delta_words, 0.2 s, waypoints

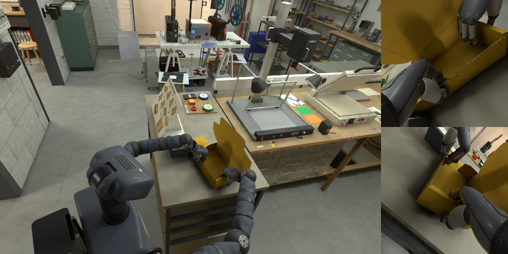R 271 978 723, -3 100 7, -43 -7 90, 14, tips 14 39 123, 21 67 124, 4 68 123, -13 69 121, -28 71 109. L 137 952 840, 1 100 0, -93 1 -38, 0, tips 14 -35 123, 21 -47 124, 3 -46 124, -12 -45 121, -28 -49 109. Base. Camera 1860, 5 63 77, 100 -8 0

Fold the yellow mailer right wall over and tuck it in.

R left 1 up 1 away 3 tipaway 0 open 19t501486500i500510501m500510501r500508501l500508500 L right 1 down 3 near 2 tipaway 0t504462480i497527483m503510494r500501499l500500500 B500500500
